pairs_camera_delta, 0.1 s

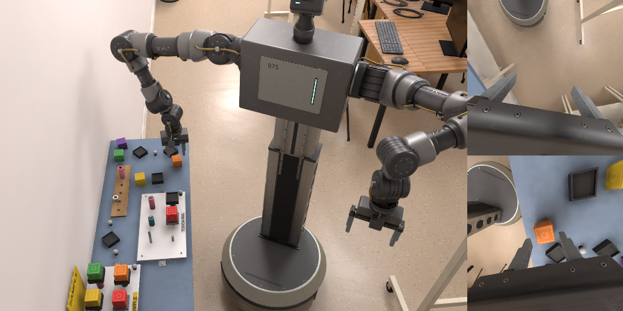R -247 -9 1860, -2 72 70, -97 14 -17, 54. L 380 219 1202, -2 72 70, 93 27 -26, 110. Base. Camera 1359, 2 -72 -70

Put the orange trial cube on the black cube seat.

R: position x=+0 y=+8 z=+6 | L: position x=+0 y=+0 z=+0 | base forward=+0 left=+0 turn_left=+0.0
